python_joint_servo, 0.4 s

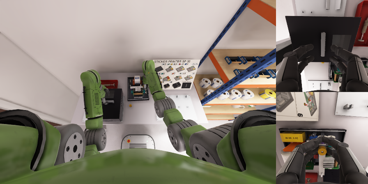R joints -14 19 29 52 136 125 -35, 578 -71 107, 0 0 -100, -99 -10 0, 0, tips 18 -4 145, 18 5 145, -18 17 145, -18 -16 146. L joints 10 -37 79 72 118 151 -72, 409 253 187, 0 0 -100, 100 0 0, 46, tips 18 31 147, 18 -31 147, -18 -31 146, -18 31 147. Torso joints 847. Base. Head 0 60. Camera 101 2 827, 50 0 -87, 0 -100 0
right.servo_j([-0.248, 0.329, 0.514, 0.910, 2.379, 2.175, -0.616])
right.gripper.move(0.000)
right.move_thumb(0.018, -0.004, 0.145)
right.move_index(0.018, 0.005, 0.145)
right.move_middle(-0.018, 0.017, 0.145)
right.move_ring(-0.018, -0.016, 0.146)
left.servo_j([0.166, -0.654, 1.381, 1.263, 2.054, 2.629, -1.250])
left.gripper.move(0.046)
left.move_thumb(0.018, 0.031, 0.147)
left.move_index(0.018, -0.031, 0.147)
left.move_middle(-0.018, -0.031, 0.146)
left.move_ring(-0.018, 0.031, 0.147)
torso.move(0.847)
base.move(0.000, 0.000, 0.000)
head.move(0.002, 1.048)

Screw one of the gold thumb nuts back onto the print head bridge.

right.servo_j([-0.246, 0.327, 0.506, 0.930, 2.367, 2.194, -0.477])
right.move_thumb(0.018, 0.023, 0.126)
right.move_index(0.018, -0.034, 0.114)
right.move_middle(-0.018, -0.024, 0.118)
right.move_ring(-0.018, 0.026, 0.117)
left.servo_j([0.165, -0.655, 1.381, 1.264, 2.053, 2.629, -1.249])
left.move_thumb(0.018, 0.030, 0.147)
left.move_index(0.018, -0.031, 0.146)
left.move_middle(-0.018, -0.032, 0.146)
left.move_ring(-0.018, 0.032, 0.147)
